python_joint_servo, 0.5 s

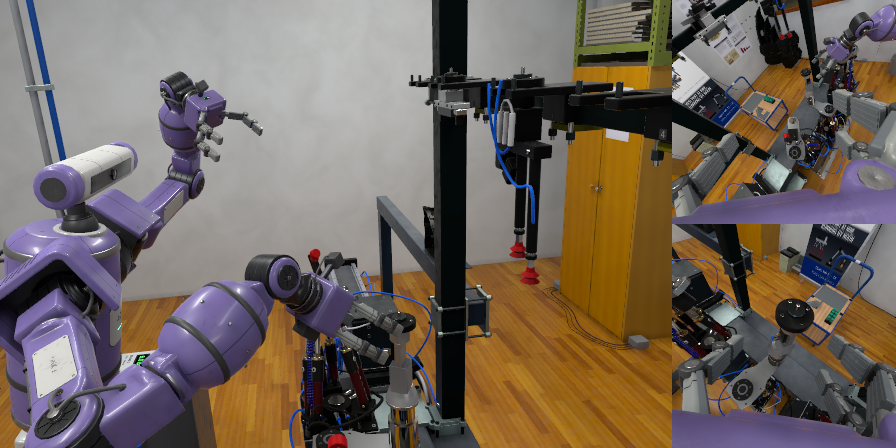R joints 43 79 -12 117 -99 62 16, 581 -243 1244, 65 38 -66, 49 -87 -2, 110. L joints 66 90 20 117 -63 92 12, 359 220 1554, 64 -54 -54, -71 -68 -17, 128. Torso joints 537. Camera 448 -1117 1718, 9 95 -29, 99 -12 -6
right.servo_j([0.751, 1.383, -0.213, 2.042, -1.735, 1.089, 0.279])
right.gripper.move(0.110)
left.servo_j([1.157, 1.568, 0.345, 2.043, -1.105, 1.611, 0.208])
left.gripper.move(0.128)
torso.move(0.537)

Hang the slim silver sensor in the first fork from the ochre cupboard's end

right.servo_j([0.778, 1.344, -0.265, 2.014, -1.791, 1.091, 0.276])
left.servo_j([1.156, 1.566, 0.346, 2.043, -1.105, 1.610, 0.207])
